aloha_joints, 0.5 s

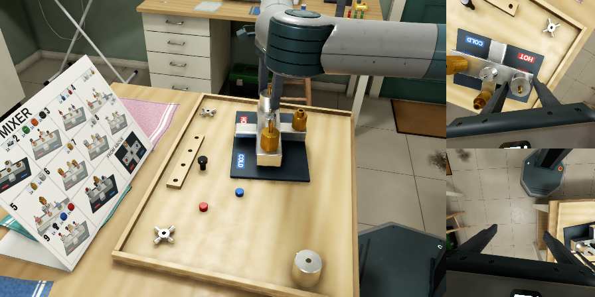R joints 86 43 -58 124 -76 116 -97, 476 -215 264, 0 0 -100, 0 100 0, 128. L joints 97 34 -101 106 93 -81 -63, 585 145 107, 0 0 -100, 72 -70 0, 68. Torso joints 744. Base. Camera 300 1063 687, 33 -71 -63, -91 -42 0
[1.692, 0.587, -1.771, 1.847, 1.628, -1.417, -1.094, 0.53, 1.498, 0.744, -1.016, 2.157, -1.323, 2.018, -1.688, 1.00, 0.744, 0.000, 0.000, 0.000]

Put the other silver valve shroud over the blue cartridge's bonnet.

[1.815, 0.665, -1.702, 1.902, 1.754, -1.529, -1.119, 0.53, 1.498, 0.743, -1.016, 2.158, -1.324, 2.018, -1.686, 1.00, 0.744, 0.000, 0.000, 0.000]
